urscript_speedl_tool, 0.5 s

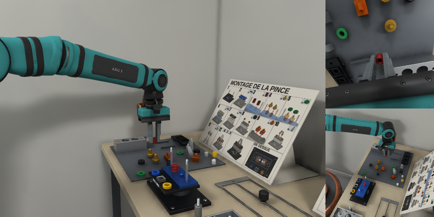R -34 309 965, 0 100 0, -93 0 -38, 16. Camera 364, 0 19 98, 100 1 0

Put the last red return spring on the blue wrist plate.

speedl(in_tool([0.214, 0.032, -0.093, 0.00, 0.00, 0.00]), a=5)
rq_move(254)
